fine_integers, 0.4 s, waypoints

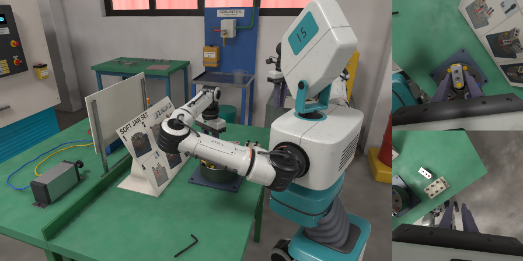R 330 -315 227, 0 0 -100, -38 -92 0, 24. L 402 112 118, 0 0 -100, 99 -16 0, 42. Base. Camera -234 885 697, 61 -67 -42, -74 -67 -2
33010,-31518,22660,-30812,6085,34,2409,40158,11232,11848,-23915,-20365,13,4164,0,0,0

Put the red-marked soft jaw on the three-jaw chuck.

36739,-28092,19585,-31289,2862,56,5209,39891,15588,16003,-23926,-20376,18,4964,-12,0,3
